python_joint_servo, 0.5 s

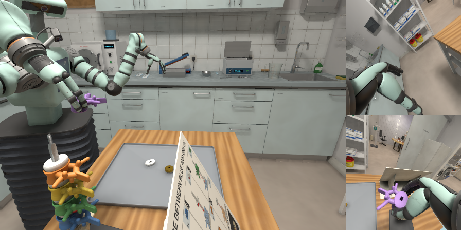R joints -41 72 79 123 109 -108 106, 289 -549 1173, 34 19 -92, 50 -86 1, 37, tips 13 13 104, 18 63 105, 3 63 105. L joints 64 -14 24 108 43 -160 55, 535 167 1108, 0 0 -100, -100 0 0, 81, tips 13 10 103, 18 -89 104, 3 -90 105. Torso joints 272. Base. Camera 417 -988 1305, 17 91 -37, 98 -19 -1
right.servo_j([-0.717, 1.265, 1.380, 2.154, 1.910, -1.883, 1.844])
right.gripper.move(0.037)
right.move_thumb(0.013, 0.013, 0.104)
right.move_index(0.018, 0.063, 0.105)
right.move_middle(0.003, 0.063, 0.105)
left.servo_j([1.120, -0.246, 0.424, 1.878, 0.758, -2.789, 0.964])
left.gripper.move(0.081)
left.move_thumb(0.013, 0.010, 0.103)
left.move_index(0.018, -0.089, 0.104)
left.move_middle(0.003, -0.090, 0.105)
torso.move(0.272)
base.move(0.000, 0.000, 0.000)

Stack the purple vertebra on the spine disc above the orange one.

right.servo_j([-0.840, 1.369, 1.455, 2.072, 1.881, -2.045, 2.221])
right.gripper.move(0.022)
right.move_thumb(0.014, 0.025, 0.103)
right.move_index(0.017, 0.057, 0.104)
right.move_middle(0.003, 0.059, 0.105)
left.servo_j([1.127, -0.248, 0.429, 1.878, 0.758, -2.794, 0.965])
torso.move(0.270)
